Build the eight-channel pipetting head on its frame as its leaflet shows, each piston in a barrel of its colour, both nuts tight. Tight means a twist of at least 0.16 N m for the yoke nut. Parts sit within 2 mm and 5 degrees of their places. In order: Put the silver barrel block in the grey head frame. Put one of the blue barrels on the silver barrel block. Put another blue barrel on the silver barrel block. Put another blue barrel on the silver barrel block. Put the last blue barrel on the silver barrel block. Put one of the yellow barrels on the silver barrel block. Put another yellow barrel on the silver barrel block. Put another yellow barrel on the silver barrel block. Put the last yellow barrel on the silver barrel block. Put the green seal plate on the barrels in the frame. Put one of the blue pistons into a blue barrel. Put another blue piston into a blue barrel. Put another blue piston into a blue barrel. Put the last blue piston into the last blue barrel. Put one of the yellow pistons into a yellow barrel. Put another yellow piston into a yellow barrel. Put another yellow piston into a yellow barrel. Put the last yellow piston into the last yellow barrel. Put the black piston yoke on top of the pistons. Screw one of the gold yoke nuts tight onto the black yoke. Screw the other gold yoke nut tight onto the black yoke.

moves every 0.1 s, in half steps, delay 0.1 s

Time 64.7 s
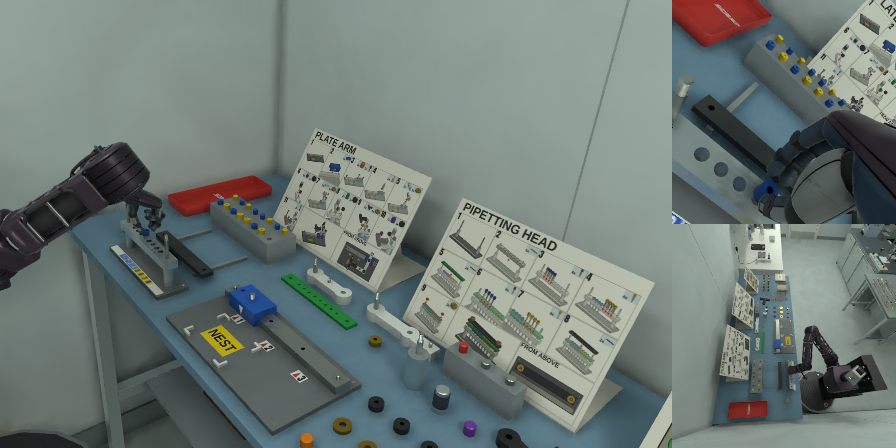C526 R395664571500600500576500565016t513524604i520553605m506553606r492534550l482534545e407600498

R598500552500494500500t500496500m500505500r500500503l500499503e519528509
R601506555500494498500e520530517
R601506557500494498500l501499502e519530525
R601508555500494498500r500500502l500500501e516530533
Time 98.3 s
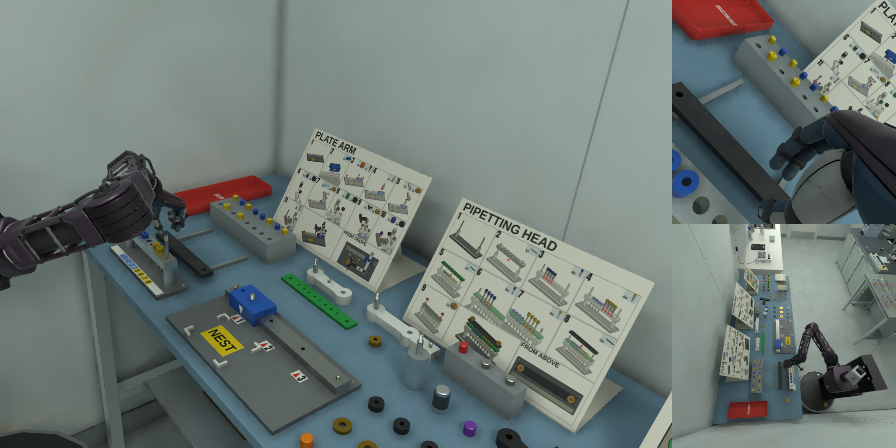C526 R410663568500600500566500575026t512519604i521559605m505559605r492534552l482534547e412612483

R565506598i499500500e506498586
R565508596r500500502l500500501e504508585
R565508596l500500501e502512587
R565506598e497518591
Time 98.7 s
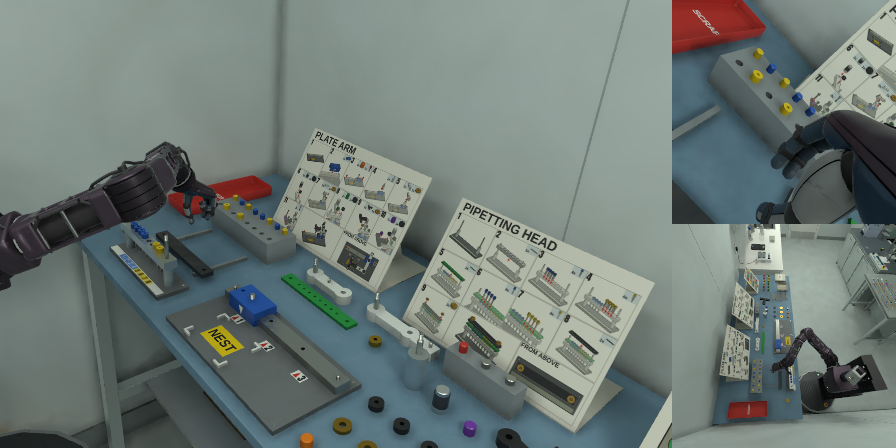C526 R424665588499600499566501575028t512518604i520559605m505559605r492534554l482534548e413611501

R565506596r500499501e495524594
R564510594l500499501
R557518585
R547530571
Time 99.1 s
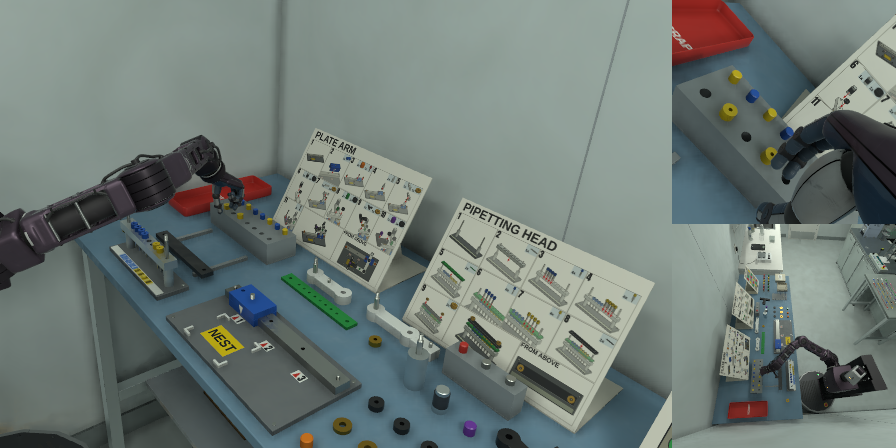C526 R437666607499600499566501575028t512518604i520559605m505559605r492534555l482533549e412615520

R528538542
R512542518
R502528502
R498512500
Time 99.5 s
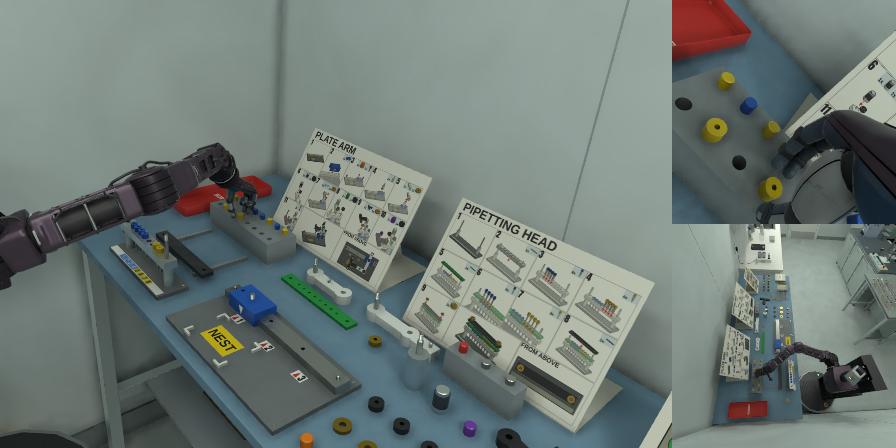C526 R442674614500600500566500575028t512518604i520559605m505559605r492533555l482533550e411623531

hold
hold
hold
Rt501512500i500489500m500489500
Rt501504500i500498500m500498500
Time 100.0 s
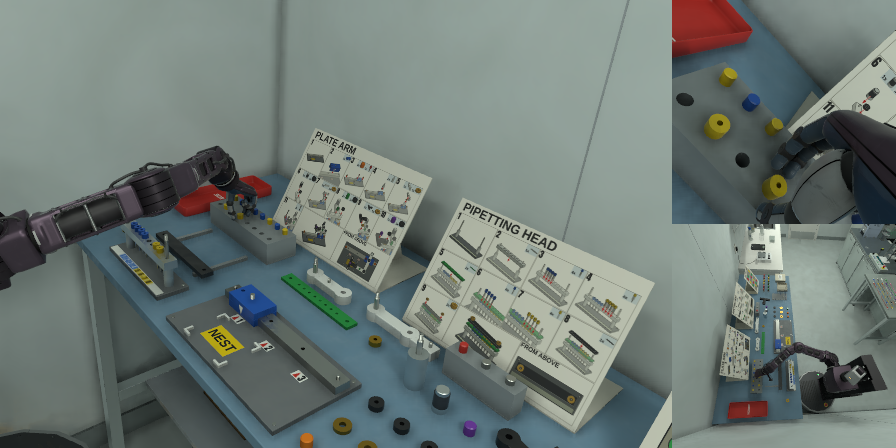C526 R442675614500600500566500575028t512519604i520559605m505559605r492533555l482533550e411624531

Rt500504500i500496500m500496500
Rt500504500i500495500m500495500
Rt500504500i500495500m500495500
Rt500504500i500494500m500494500
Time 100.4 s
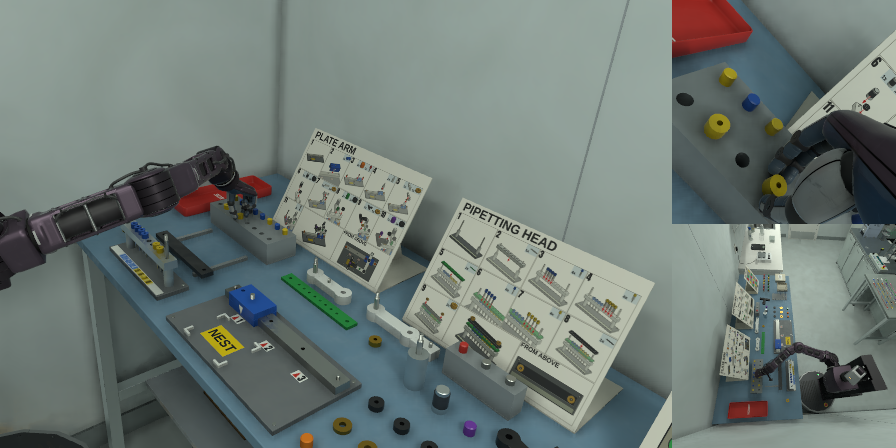C526 R442675614500600500566500575014t513526605i520552606m505552606r492533555l482533550e411624531

Rt500502499i500498499m500499499
Rt501507498i499496499m500497499r500501498l500500499
R498492500r500500497l501500498
R498478500t501508498m500497499
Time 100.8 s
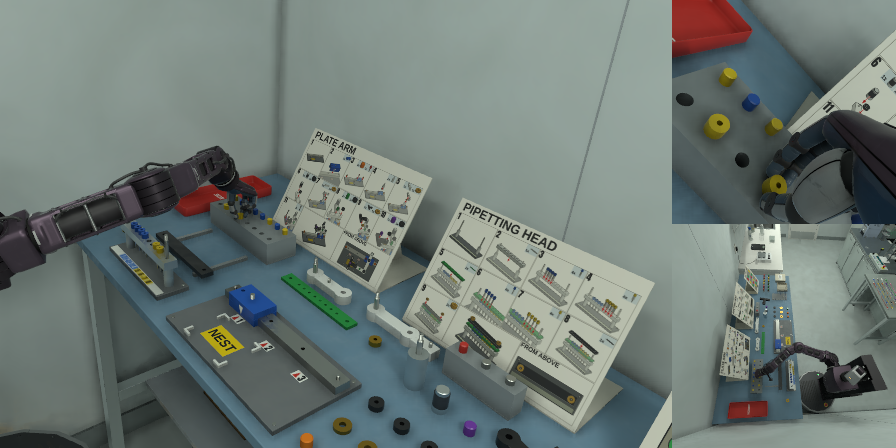C526 R443674614500600500566500575011t513527604i520550606m505550606r492534554l482533549e411624531

R496458499i500496498r500500498l501500498
R496438499r500500498l500500498e490472503
R498432500t500506498e485468504
R496438501
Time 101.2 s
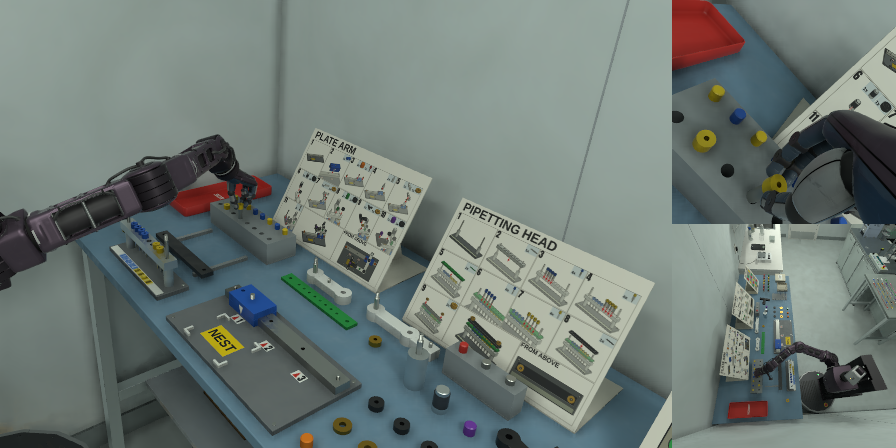C526 R443666614500600500566500575010t513527604i520550605m505550606r492534552l483533547e410621531

R496458499m500497498r499501499l500501499
R498478500
hold
hold
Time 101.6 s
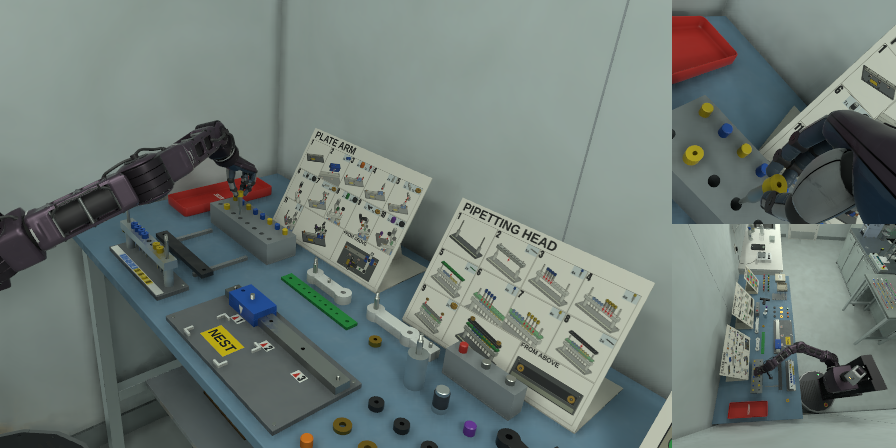C526 R443659614500600500566500575010t513527604i521549605m505550605r491534550l482534546e409617531

hold
R480496481
R461494458500502500500
R445488432
R433486418e511460411
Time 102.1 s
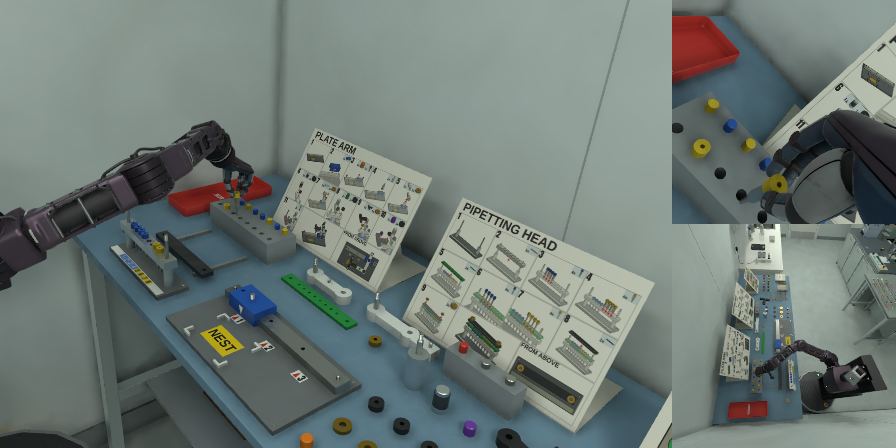C526 R439658611500600500566500575010t513527604i521549605m505550605r491534550l482534546e410615526

R427486413500502500500e505462410
R424488410e500468411
R426488411498504502500
R426488411
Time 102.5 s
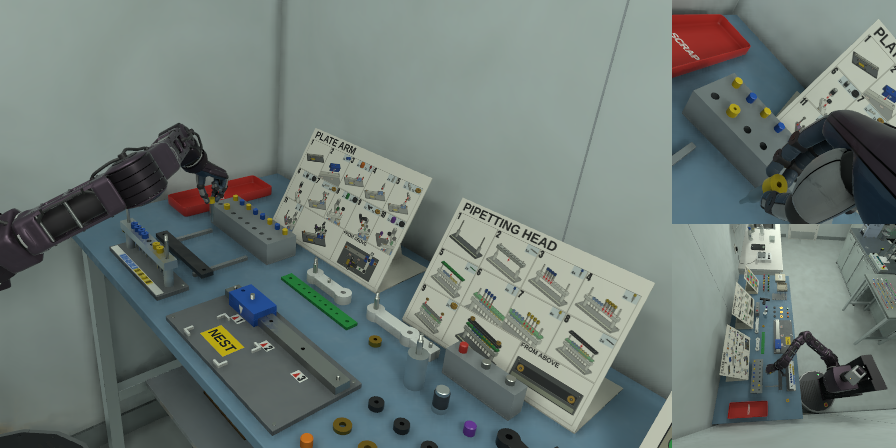C526 R424656592501600501568499574010t513527604i521549605m505550605r491534550l482534546e411607504

R426488411
R426486411498502502500e491488424
R426488411e486488427
R429492417498502502500
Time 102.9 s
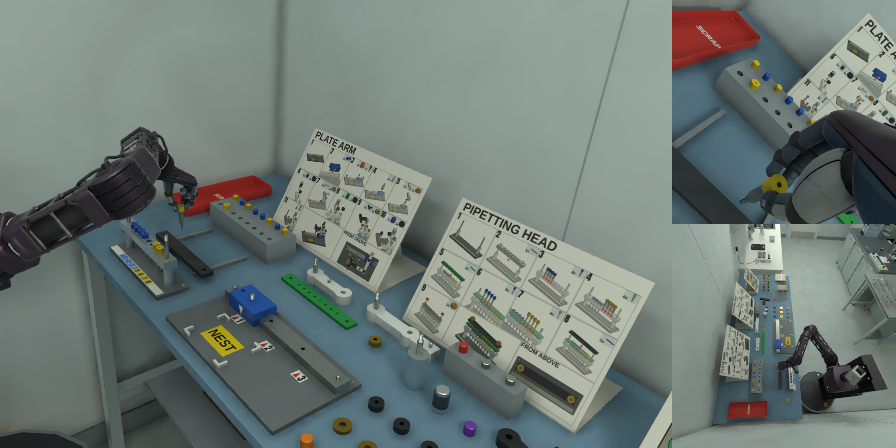C526 R411654576500600501569499573010t513527604i521549605m505550605r491534550l482534546e410605492

R446508438498502502500
R467522461
R484532482
R493538495
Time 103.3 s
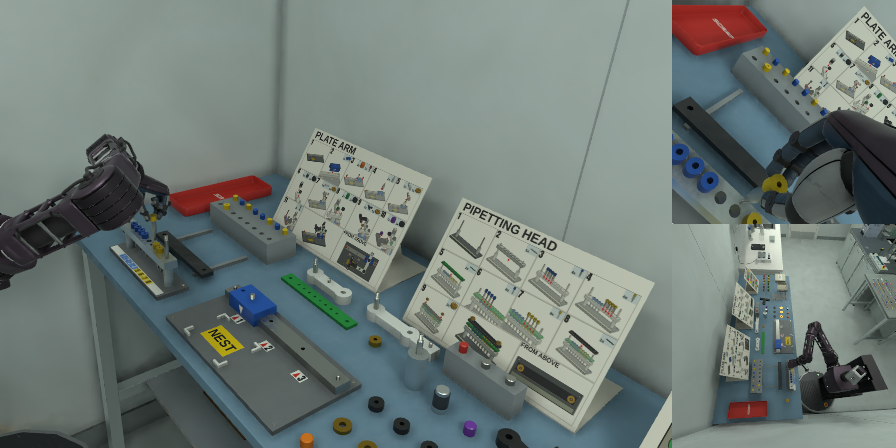C526 R400656562500600501570499572010t513527604i521549605m505550605r491534550l482534546e409606482

R496550501
R498558502
R498552502e510514512
R498538500
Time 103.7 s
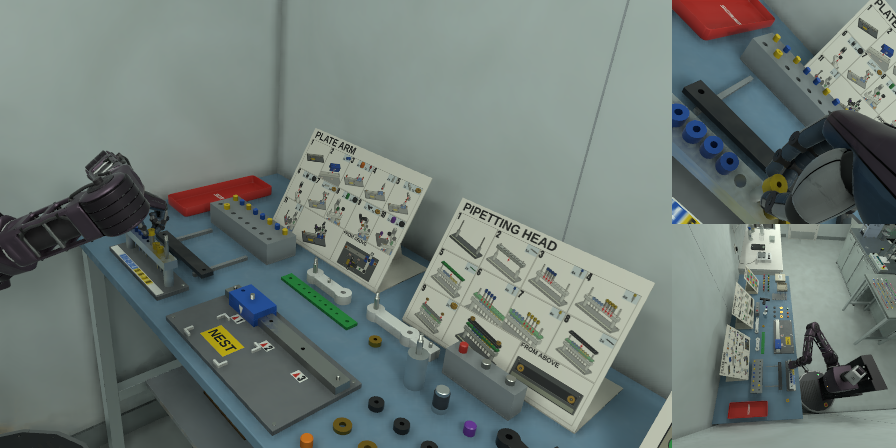C526 R399664562500600500570500572010t513527604i521549605m505550605r491534550l482534546e411609484

R498520500
hold
hold
Rt500505499i499498500m500498500r500501499
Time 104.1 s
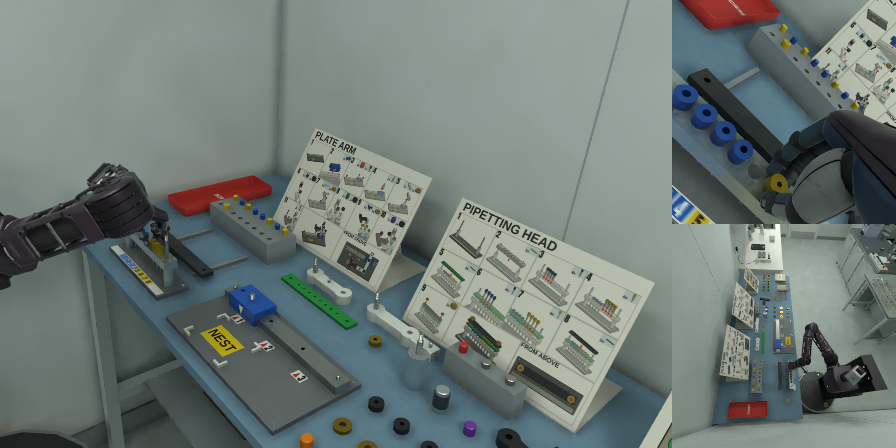C526 R399670562500600500570500572010t513528604i521549605m505550605r491534550l482534546e412610485

R498496502t500501500i500499500m500499500r500500499
R501476508t500499500i500501500m500501500r500499500
R507458521t500497500i500503500m500503500r500500501
R522462556t500495500i500505500m500505500
R540484588t500492500i500508500m500508500r500500502l500500501
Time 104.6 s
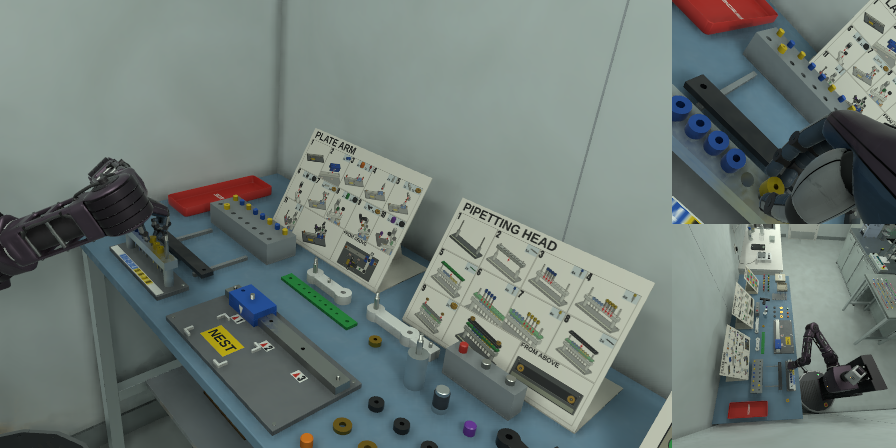C526 R400665563500600500570500572013t513525604i521551605m505551605r491534550l482534545e411609485

R549502608500498500500t500494500i500507500l500499502e502492585
R551506610500496498500t500497500l500498503e500498589
R551506610m500502500r500500502e497506591
R551506610502498498500i499501500l500500501e495516592
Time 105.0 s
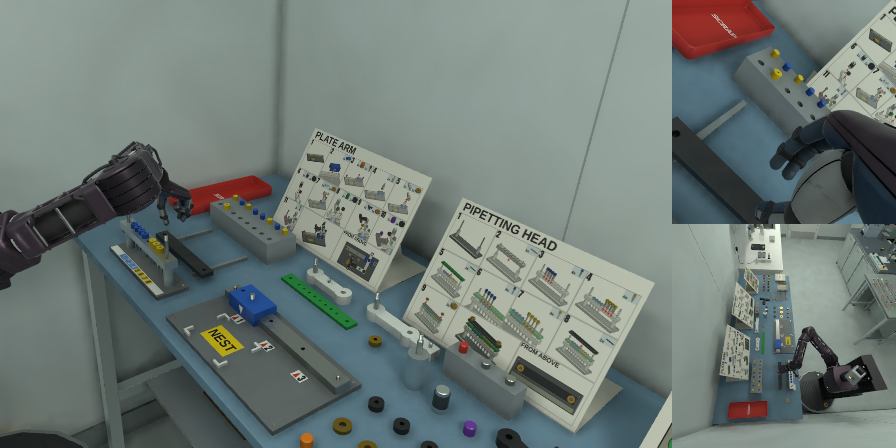C526 R410664583499600499569501573027t513519604i521559605m505559605r492534552l482533547e411606501

R551508610502498498500r500500502l501500501e493522592
R549506608502498498500r500500502e489528593
R551506610502498498500l501500501e484534597
R549508608502498498500e478544600
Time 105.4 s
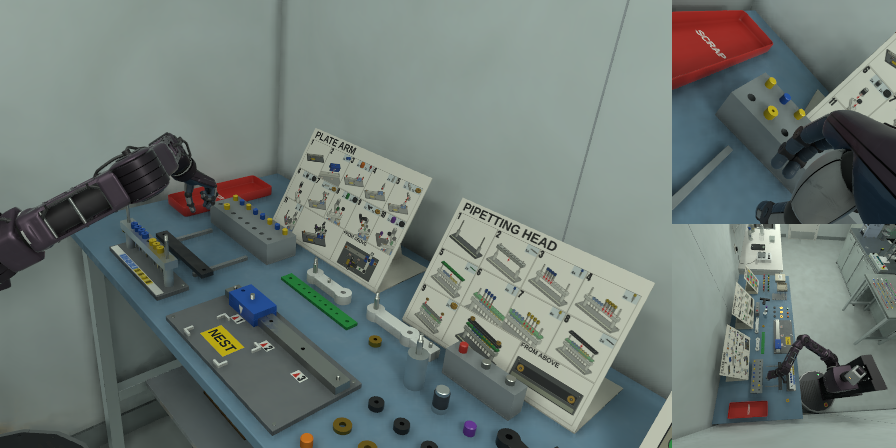C526 R420665605499600499568501574028t513519604i520560605m505560605r492534554l482532549e410610520

R545518599502498498500r500500501e474552595
R537528584502498498500e472556585
R523538552
R509544521
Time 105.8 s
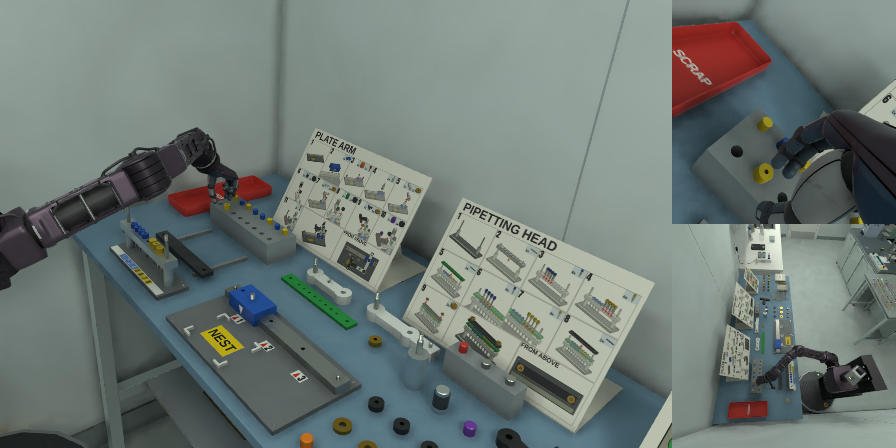C526 R430669625499600499566501575028t513519604i520560605m505560605r492534555l482532550e405620540

R502530502
hold
hold
hold
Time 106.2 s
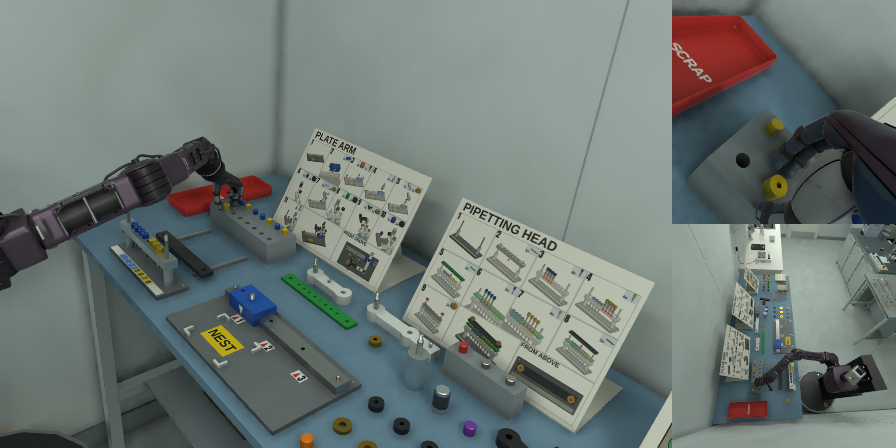C526 R431675627500600500566500575028t513519604i520560605m505560605r492534556l482532550e404624543

Rt500511500i500488500m500489500
Rt500504500i500498500m500498500r500500499
Rt500504500i500496500m500496500r500499500
Rt500504500i500495500m500495500r500500501
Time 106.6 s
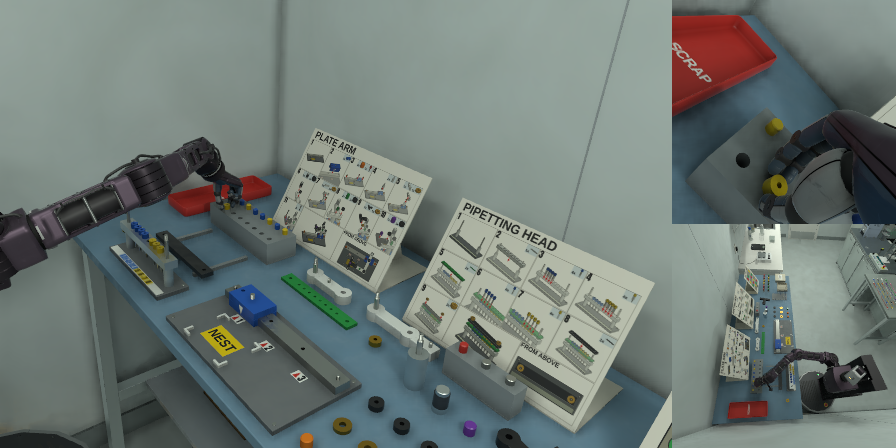C526 R431675627500600500566500575016t513525605i520554606m505554605r492534555l482532550e404625543

Rt500504500i500495500m500495500r500500501
Rt500504500i500494500m500494500
Rt500502499i500498499m500499499r500500499
Rt500507498i499497499m500497498r500500498l500501499
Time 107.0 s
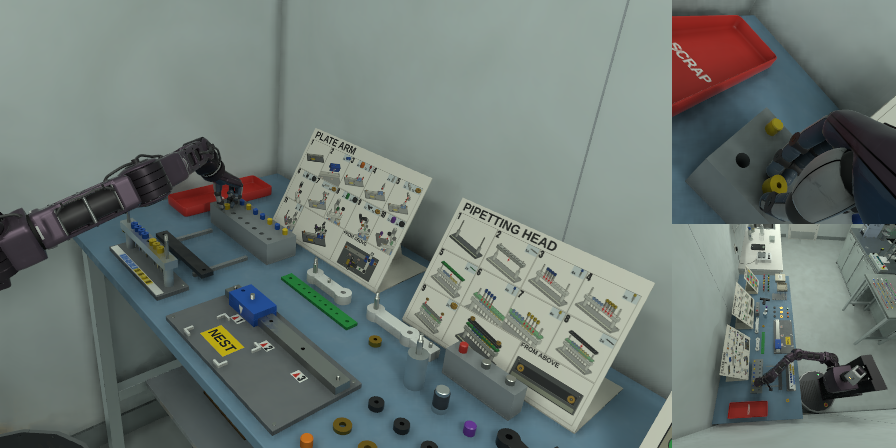C526 R431675627500600500566500575012t513526605i520550606m505551606r492534556l482532550e404624543

R498492500r500500497l500500498
R498478500t501508498i499496499m500496499
R498458500i500496499r500500497l500500498
R496438501l500500498
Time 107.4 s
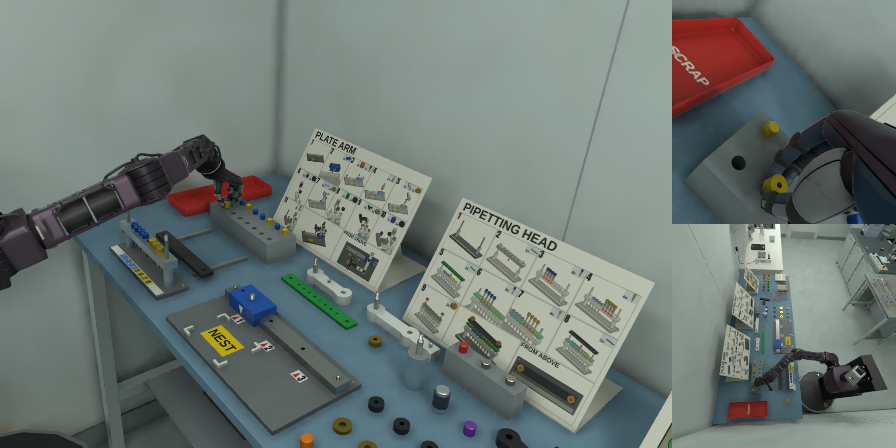C526 R431672627500600500566500575011t513527604i520550606m506551605r492534553l482533548e404624543

R496432501r500500498
R496440499
R498458500r500501498l500501499
hold
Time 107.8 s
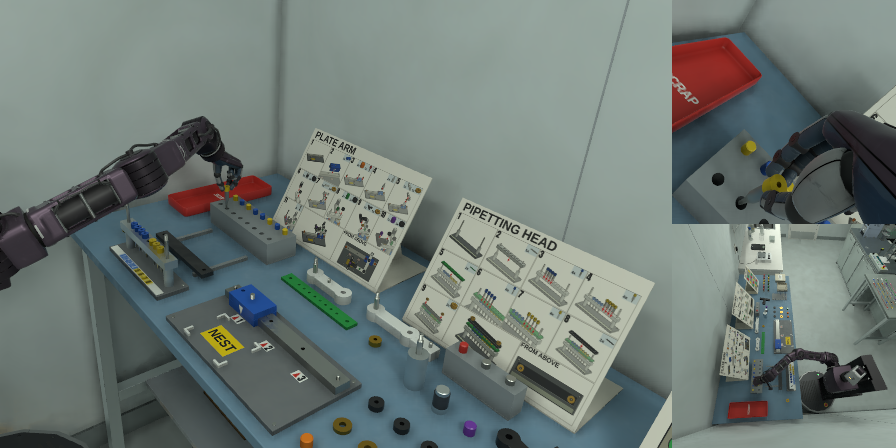C526 R431660627500600500566500575010t513527604i520550606m506550606r492533551l482533546e402620543

hold
R496498499
R496498499
R495498495
R485496478e510478473
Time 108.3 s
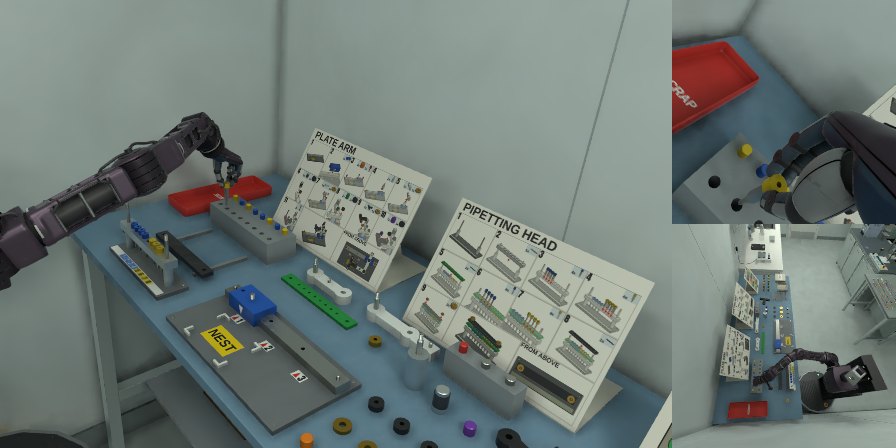C526 R431659627500600500566500575010t513527604i520550606m506550606r492534550l482534545e402619543

R472492454
R456488423500502500500
R447488406500504500500
R442486399498504500500e518454404
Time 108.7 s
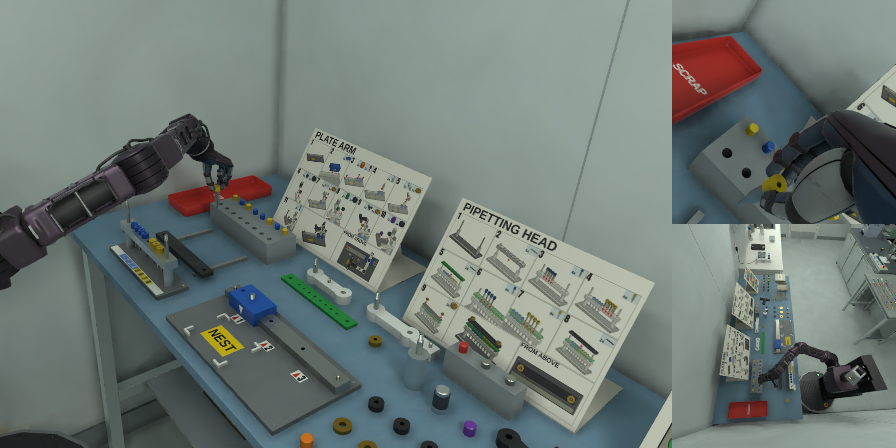C526 R425658616500600501567499574010t513527604i520550606m506550606r492534550l482534545e406613533

R440486399498504502500e509458408
R440486399498504502500e505466410
R440488397498504502500e504474412
R442488397498504500500e500480413
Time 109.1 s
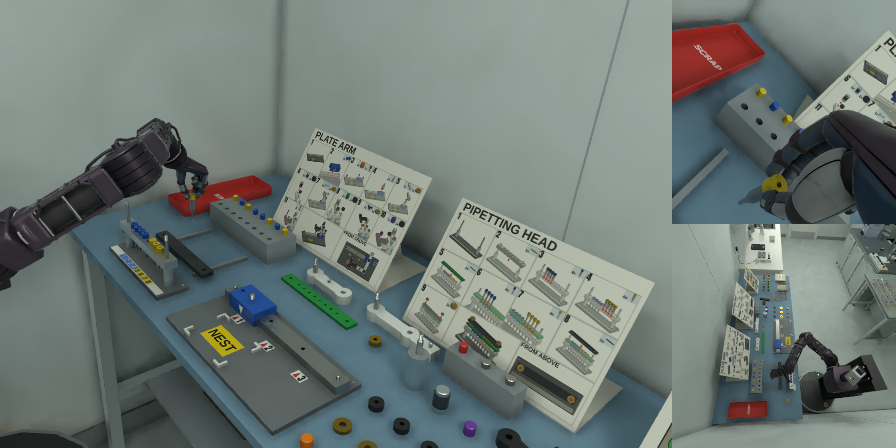C526 R414655596501600501569499572010t513527604i520550606m506550606r492534550l482534545e408604514

R440488397498504502500e498484415
R440488397498504502500e494488416
R441490401498504502500
R454504423498504500500
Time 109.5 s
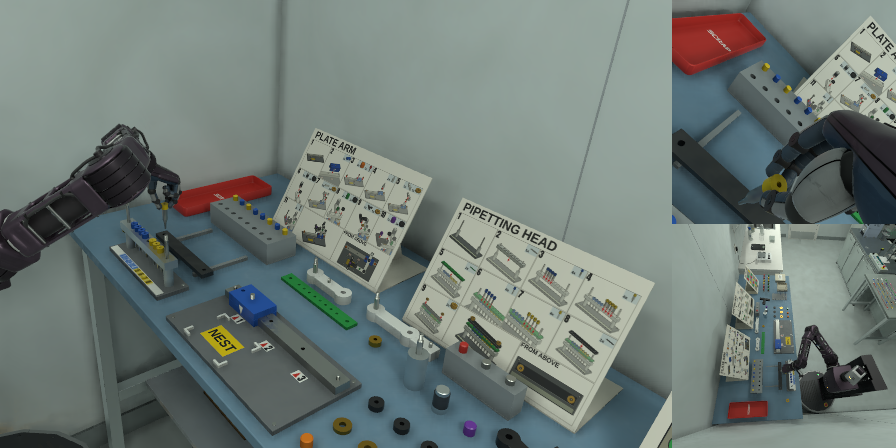C526 R401653573500600501571499570010t513527604i520550606m506550606r492534550l482534545e407601492

R469516447
R483528475
R491536493
R496550501
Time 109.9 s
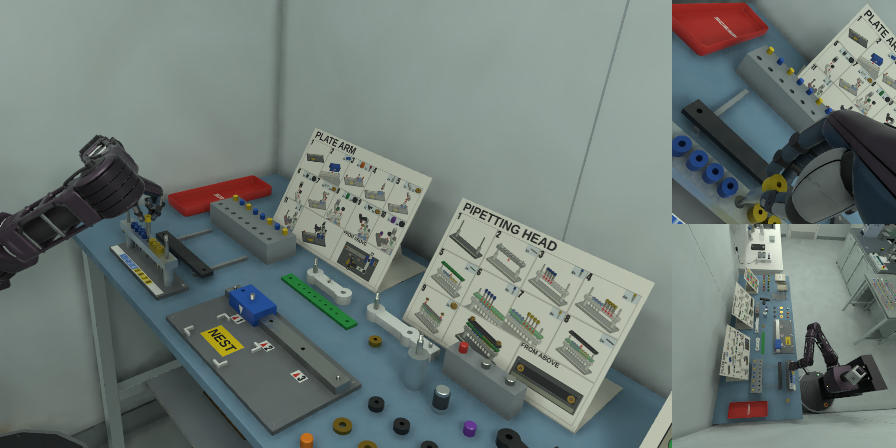C526 R396657566501600500572499569010t513527604i520550606m506550606r492534550l482534545e408602488

R496560501t499506498r500501500
R496554499e512516516
R496540499e507510511
R496520499
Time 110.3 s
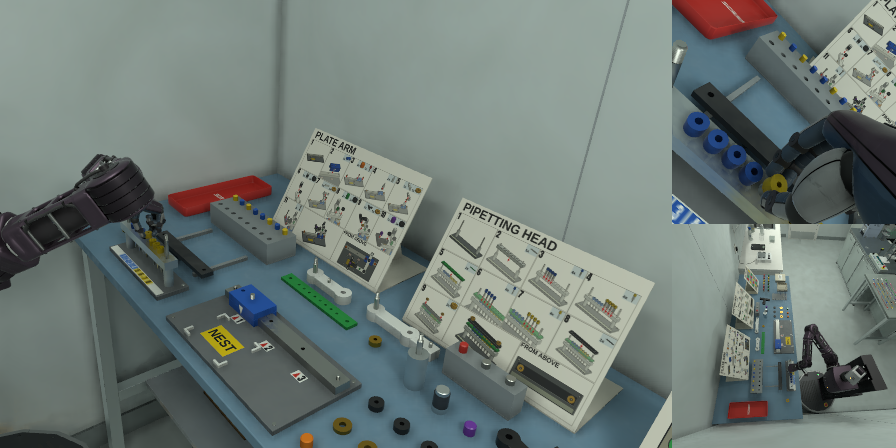C526 R396668566500600500572500569010t513528604i520550606m506550606r492535550l482534545e410606491

R498508500
hold
hold
hold
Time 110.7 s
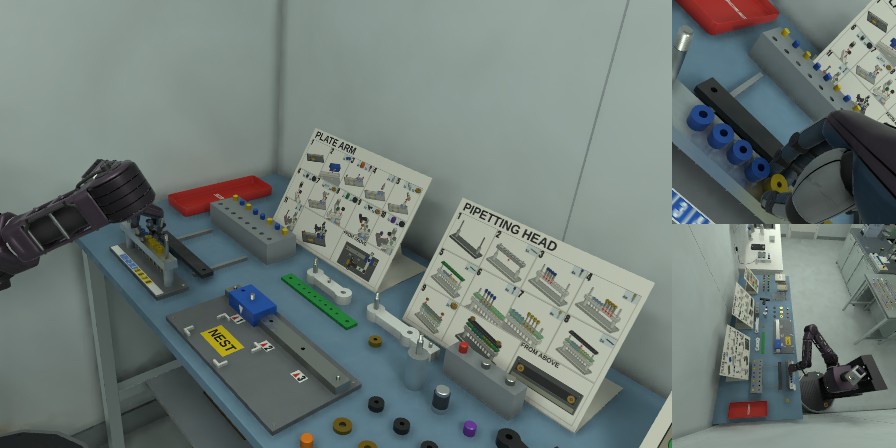C526 R396669566500600500572500569010t512528604i520550606m506551606r492535550l482534545e411606492

hold
R498500502
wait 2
Rt500503499i499498499m500498499
R500496502t500501500i500501500m500500501
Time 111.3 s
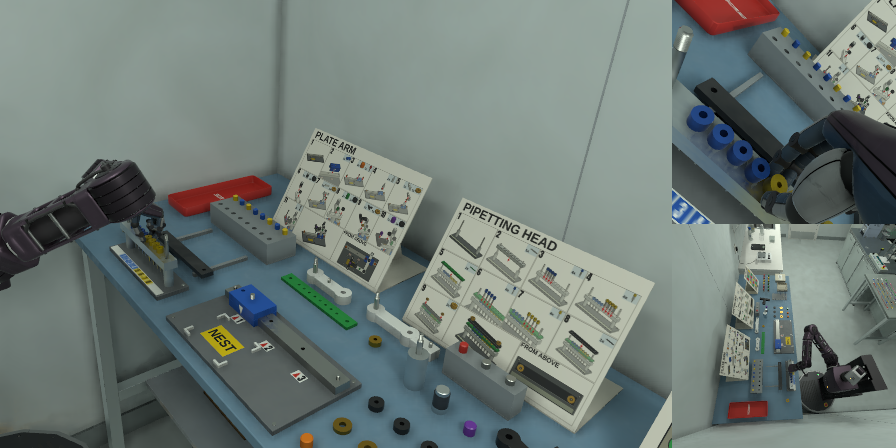C526 R396669566500600500572500569010t512527604i520549606m506550606r492535550l482534545e411606492

R504474501t500498500i500503500m500502500
R515450496t500496500i500505500m500505500
R544438488t500489500i500511500m500512499r500500501l500500501
R575438480500502500500t500478500i500521500m500520499
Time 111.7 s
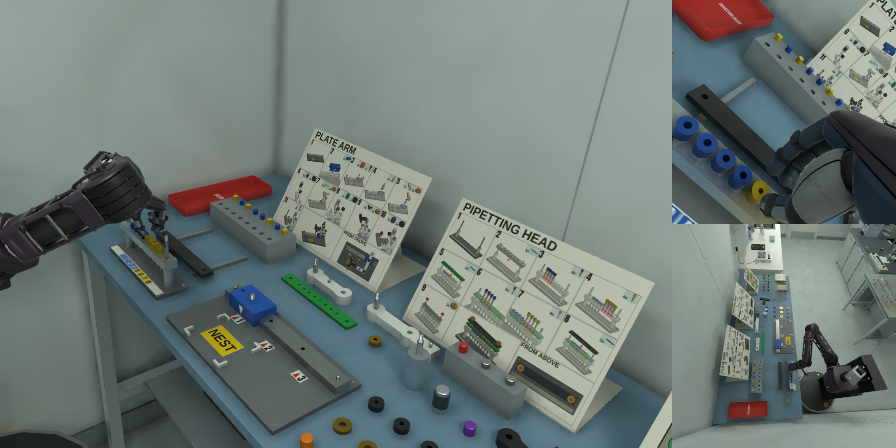C526 R399663565500600500572500569016t512525604i520553605m506553606r492535550l482534545e410605489

R598442476t500470500i500530500m500525501r500500503
R603450474500502500500t500474499i499526499m500528500l500500501e499526447
R607472473t500483498l500500501e502528458
R609494473500502498500i500508498r500500502l500500501
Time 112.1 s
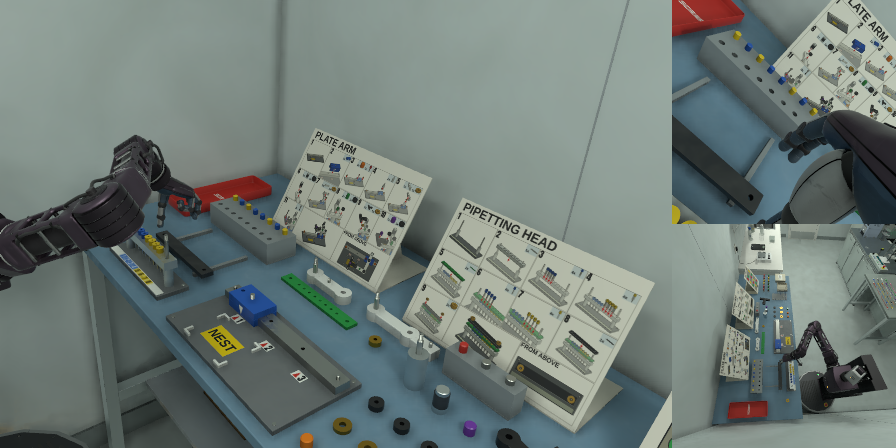C526 R418652560500600500573500569077t512494605i520584606m506583607r492535552l482534547e410610477

R611516473l500500501
R613528474498502498500l500500501
R611534471r500499502l501499503
R611534471500504498500
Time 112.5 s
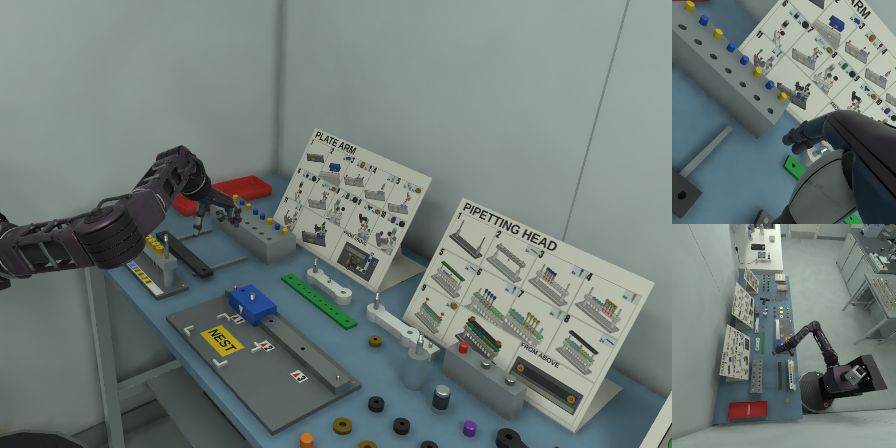C526 R441655554500600499573501568080t512490603i520589604m506590606r492535554l481534548e412618472

R611532473
R611532473
R609532473500502498500
R609532473
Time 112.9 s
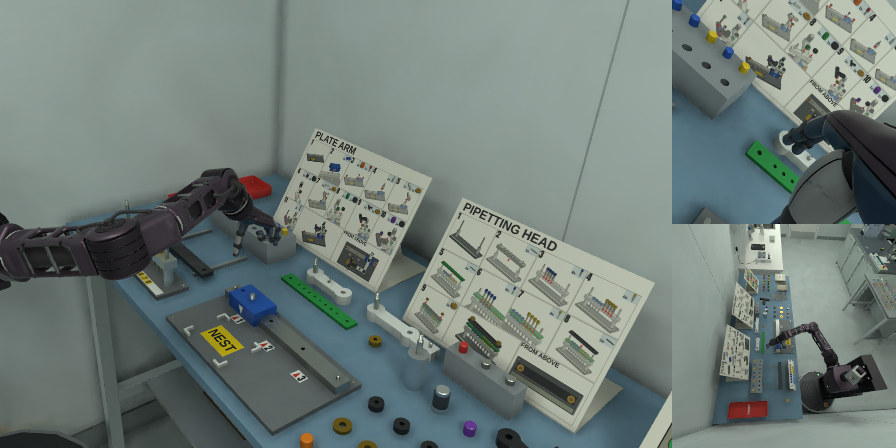C526 R464662548499600500574500567080t512490603i520589604m506590606r492534556l482533550e414623473

R611530475500502498500
R606530477
R590526480500502498500
R567520485
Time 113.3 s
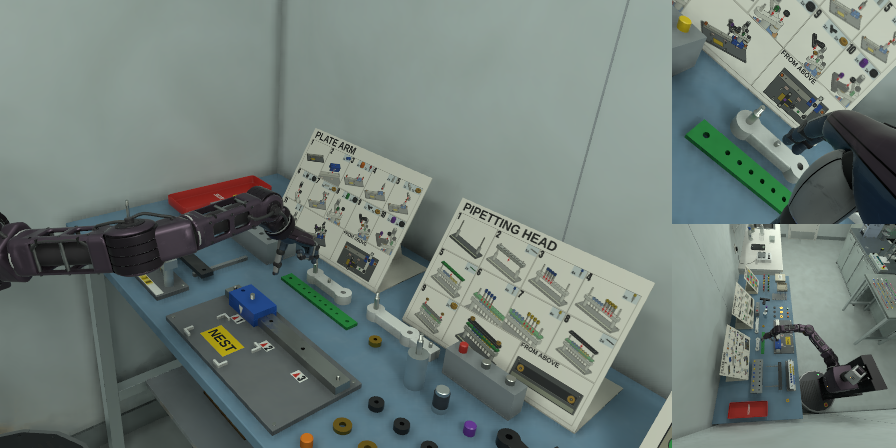C526 R486669542499600500575501566080t512490603i520589604m506590606r492534556l482533550e418627482

R535510493
R512502500
hold
hold
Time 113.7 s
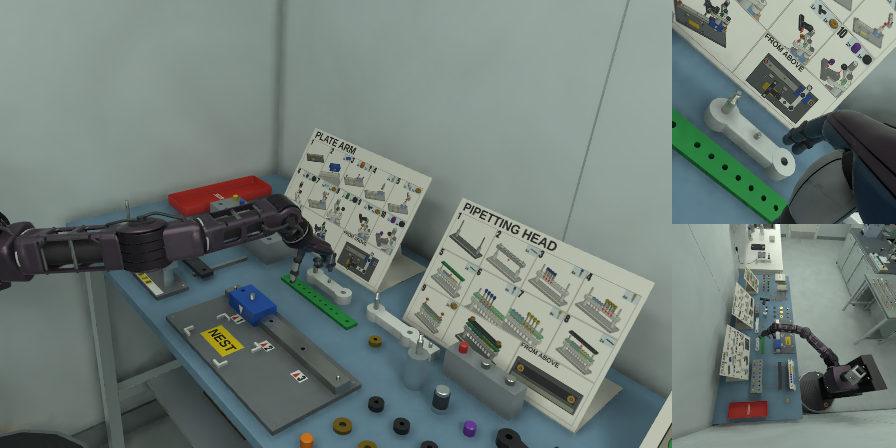C526 R493671541500600500575500566080t512490603i520589604m506590606r492534556l482533550e420630489

hold
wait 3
R496496499
hold
hold
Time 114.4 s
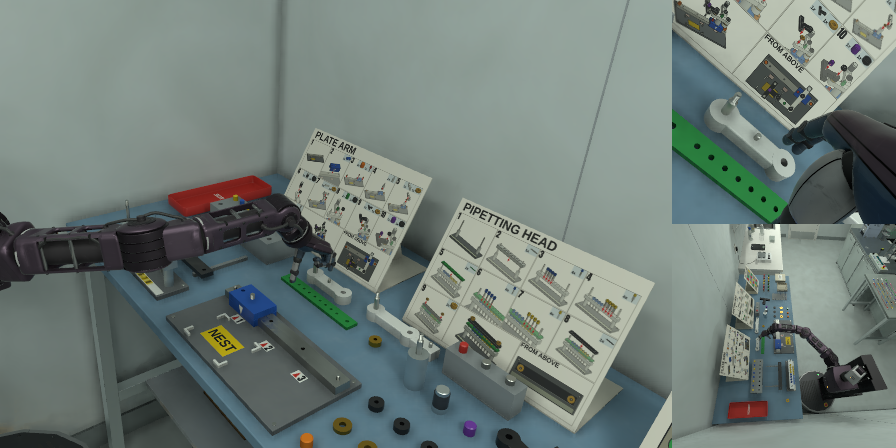C526 R493670541500600500575500566080t512490603i520589604m506590606r492534556l482533550e420630489

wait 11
R495498503
hold
R495498503
hold
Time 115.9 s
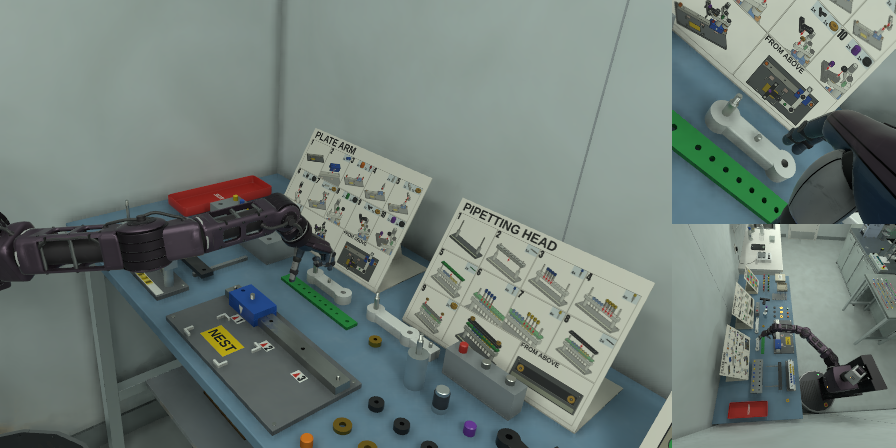C526 R493670541500600500575500566080t512490603i520589604m506590606r492534556l482533550e420630489

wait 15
R496498499498502500500
hold
R496498501
hold
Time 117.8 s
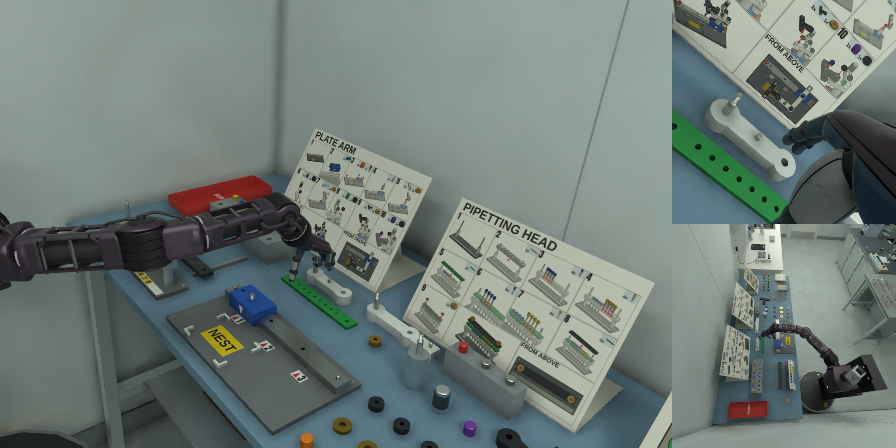C526 R493670541500600499576501565080t512490603i520589604m506590606r492534556l482533550e420630490

hold
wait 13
R496498499502498498500
hold
hold
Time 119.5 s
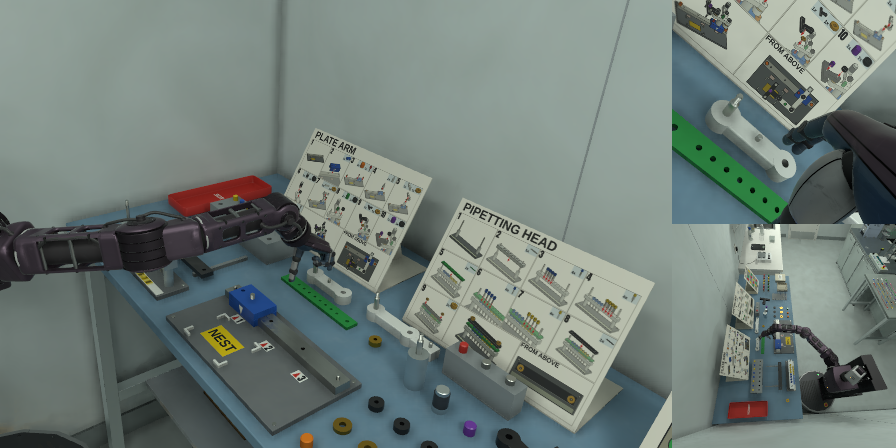C526 R492670541500600500576500566080t512490603i520589604m506590606r492534556l482533550e420630489

hold
hold
hold
hold
hold
hold
hold
hold
hold
hold
hold
hold
hold
hold
hold
hold
R498498500
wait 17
R498498502500502502500
hold
hold
